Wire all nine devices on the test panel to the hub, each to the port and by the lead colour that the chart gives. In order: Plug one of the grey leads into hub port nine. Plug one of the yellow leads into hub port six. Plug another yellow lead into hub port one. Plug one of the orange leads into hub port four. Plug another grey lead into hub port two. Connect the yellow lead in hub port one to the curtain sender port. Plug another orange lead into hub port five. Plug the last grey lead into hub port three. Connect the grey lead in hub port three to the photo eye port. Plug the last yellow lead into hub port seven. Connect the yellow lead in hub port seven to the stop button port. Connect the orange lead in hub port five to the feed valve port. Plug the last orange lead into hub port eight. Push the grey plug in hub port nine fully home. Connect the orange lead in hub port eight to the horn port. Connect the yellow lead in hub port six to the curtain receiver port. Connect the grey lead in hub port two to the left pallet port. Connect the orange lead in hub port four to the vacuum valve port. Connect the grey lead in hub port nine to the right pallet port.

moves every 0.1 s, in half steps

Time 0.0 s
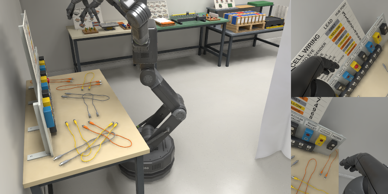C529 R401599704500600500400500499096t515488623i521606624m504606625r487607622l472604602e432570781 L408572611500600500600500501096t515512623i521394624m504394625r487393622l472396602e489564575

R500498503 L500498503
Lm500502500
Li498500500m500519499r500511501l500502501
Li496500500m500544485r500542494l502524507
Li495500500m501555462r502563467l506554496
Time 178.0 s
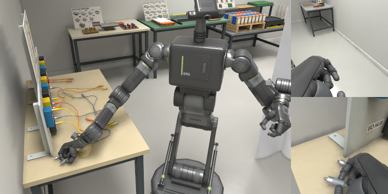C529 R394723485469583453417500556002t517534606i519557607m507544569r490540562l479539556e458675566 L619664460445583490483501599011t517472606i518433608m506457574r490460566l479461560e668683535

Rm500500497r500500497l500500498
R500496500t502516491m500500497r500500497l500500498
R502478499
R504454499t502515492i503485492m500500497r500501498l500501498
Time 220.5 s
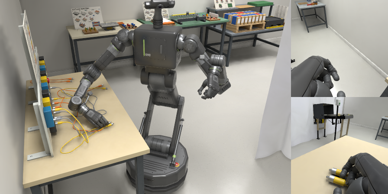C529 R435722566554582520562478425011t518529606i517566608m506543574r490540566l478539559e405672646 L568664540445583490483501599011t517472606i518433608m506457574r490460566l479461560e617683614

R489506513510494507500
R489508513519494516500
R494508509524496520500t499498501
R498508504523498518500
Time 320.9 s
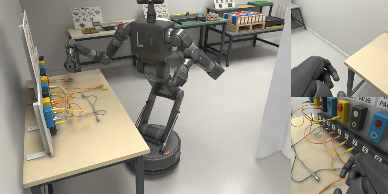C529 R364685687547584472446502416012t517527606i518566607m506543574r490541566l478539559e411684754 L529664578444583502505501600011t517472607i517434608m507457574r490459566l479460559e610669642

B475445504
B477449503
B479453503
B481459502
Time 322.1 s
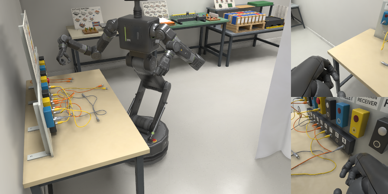C529 R341685720548584473448502415012t517527606i518566607m506543574r490541566l478539559e387684787 L509664614444583501504501600011t517472607i517434608m507457574r490459566l479460559e589669679

hold
hold
hold
R485524496500492500500
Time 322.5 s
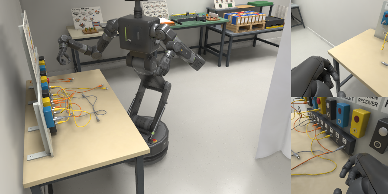C529 R342685720548584473448502415012t517527606i518566607m506543574r490541566l478539559e387684788 L509664614444583501504501600011t517472607i517434608m507457574r490459566l479460559e589669679

R471548491500482500500
R459566488499462498500
R455576489497446500500
R460584489497438500500
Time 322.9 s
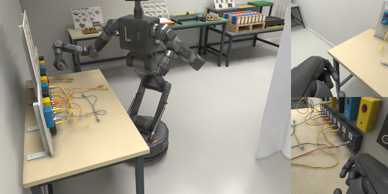C529 R336696719553583482465502406012t517527606i518566607m506543574r490541566l478539559e380679782 L509664614444583501504501600011t517472607i517434608m507457574r490459566l479460559e589669679

R476586490496442501500
R494574495498460501500
R505556496498482501500
R507532500501494502500
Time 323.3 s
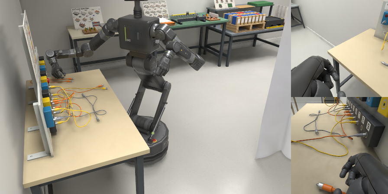C529 R332712718556583500500500400012t517527606i518566607m506543574r490541566l478539559e372674772 L509664614444583501504501600011t517472607i517434608m507457574r490459566l479460559e589669679

hold
hold
hold
R510506497500502500500
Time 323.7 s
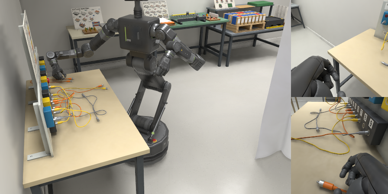C529 R333715718556583501501500400012t517527606i518566607m506543574r490541566l478539559e372674772 L509664614444583501504501600011t517472607i517434608m507457574r490459566l479460559e589669679

R522514494
R528524494
R524526495
R518526497498502501500
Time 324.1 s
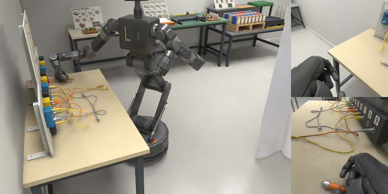C529 R337719717556583501500501400012t517527606i518566607m506543574r490541566l478539559e376678774 L509664614444583501504501600011t517472607i517434608m507457574r490459566l479460559e589669679

R510522497
R504518499
R499512498
R499506498
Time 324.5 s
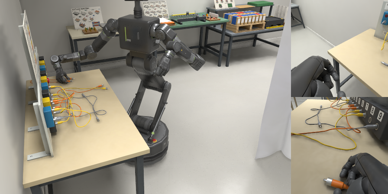C529 R339723717555583500500500400012t517527606i518566607m506543574r490541566l478539559e378679774 L509664614444583501504501600011t517472607i517434608m507457574r490459566l479460559e589669679

R499502498
hold
Rt501503500i500498500
Rt500505500i500495500
hold
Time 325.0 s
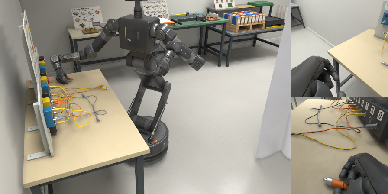C529 R339723717555583499500500400009t518530606i518564607m506543574r490541566l478539559e378679774 L509664614444583501504501600011t517472607i517434608m507457574r490459566l479460559e589669679

Ri500495500
Rt500502500i501495500
Ri501495500
Rt500501499i500497499
